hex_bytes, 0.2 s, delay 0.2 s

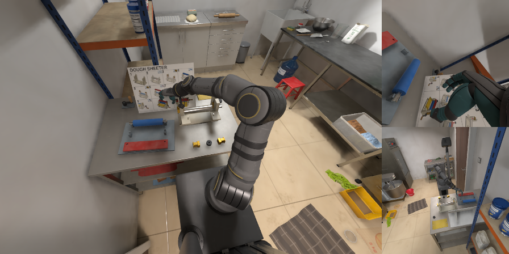R -129 497 528, -15 94 29, -93 -24 28, 50, tips 12 8 104, 18 71 105, 3 71 106. Base. Head -11 55. Camera 704, 0 82 57, 100 0 0

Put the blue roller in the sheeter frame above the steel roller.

8D485F8AE7F57C79CE602800800800800800800800800800800800800800800
